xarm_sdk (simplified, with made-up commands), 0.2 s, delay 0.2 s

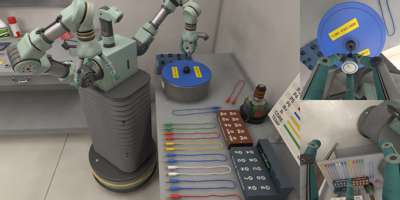R 290 -319 1233, 0 0 -100, 0 100 0, 142, tips 0 -82 147, 71 41 147, -71 41 147. L 365 281 1092, -1 3 -100, 66 -75 -3, 16, tips 0 15 146, 12 -8 145, -15 -9 147. Base. Camera 943 -768 1707, -50 60 -63, 78 62 -2
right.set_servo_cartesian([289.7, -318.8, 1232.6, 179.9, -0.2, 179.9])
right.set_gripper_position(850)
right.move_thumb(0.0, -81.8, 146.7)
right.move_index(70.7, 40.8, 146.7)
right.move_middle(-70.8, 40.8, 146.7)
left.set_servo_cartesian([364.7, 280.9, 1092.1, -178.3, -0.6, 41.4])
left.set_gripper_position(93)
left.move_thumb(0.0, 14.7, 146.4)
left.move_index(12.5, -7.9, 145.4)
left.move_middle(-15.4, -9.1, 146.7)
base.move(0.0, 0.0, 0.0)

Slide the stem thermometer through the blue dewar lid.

right.set_servo_cartesian([289.8, -318.8, 1232.6, 180.0, -0.2, 179.9])
right.move_index(70.7, 40.7, 146.8)
right.move_middle(-70.7, 40.7, 146.8)
left.set_servo_cartesian([363.7, 280.6, 1053.3, -178.4, -0.6, 41.4])
left.set_gripper_position(4)
left.move_thumb(-1.0, -0.3, 138.4)
left.move_index(-1.9, 0.1, 137.1)
left.move_middle(5.6, 5.9, 132.7)
